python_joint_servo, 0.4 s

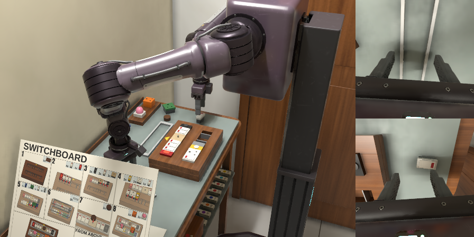R joints 73 61 -111 118 -61 -24 137, 321 -238 100, 0 0 -100, 10 -99 -1, 57. L joints 80 41 -122 95 -52 -10 -54, 419 213 56, -1 0 -100, 29 96 0, 74. Torso joints 849. Base. Camera -171 1081 935, 35 -77 -53, -91 -40 -1
right.servo_j([1.268, 1.065, -1.938, 2.067, -1.056, -0.415, 2.385])
right.gripper.move(0.057)
left.servo_j([1.396, 0.713, -2.136, 1.659, -0.900, -0.183, -0.949])
left.gripper.move(0.074)
torso.move(0.849)
base.move(0.000, 0.000, 0.000)

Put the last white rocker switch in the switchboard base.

right.servo_j([1.236, 1.093, -1.968, 1.976, -0.962, -0.402, 2.450])
right.gripper.move(0.061)
left.servo_j([1.398, 0.715, -2.136, 1.661, -0.902, -0.183, -0.948])
torso.move(0.848)
